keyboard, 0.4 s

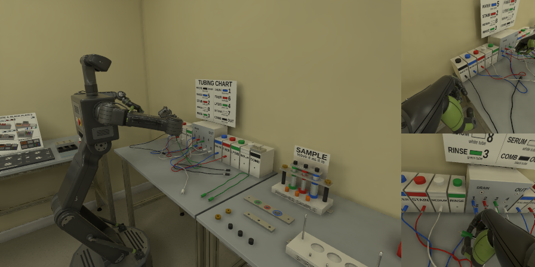R -190 457 1497, -26 89 38, 95 16 29, 2, tips 17 34 106, 18 56 108, 7 45 63, -10 43 56, -22 42 51. L -525 376 1775, 18 90 -40, -92 0 -40, 17, tips 17 -24 106, 17 -69 108, 6 -44 74, -10 -40 66, -22 -39 59. Base. Camera 1445, 0 28 96, 100 1 0

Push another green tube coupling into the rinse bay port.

R> d9 f26 w28 e22 j2 x2 L> x1
